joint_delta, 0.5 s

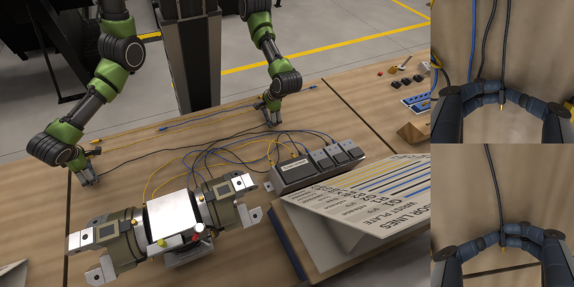R joints 50 4 74 -23 -94 -57, 314 -527 2, 21 3 -98, 97 14 22, 6, tips 0 -12 128, 12 10 131, -12 12 130. L joints -4 -17 96 2 -106 4, 312 200 1, 21 0 -98, -98 1 -21, 6, tips 0 12 128, 12 -10 130, -12 -12 130. Torso joints 818. Base. Camera 756 -206 691, -52 18 -84, 35 94 -1

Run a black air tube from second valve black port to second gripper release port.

R501488542500473488494t500504498i500497499m500497499 L497490537502474503494t500497499i500502499m500504499 B500500500
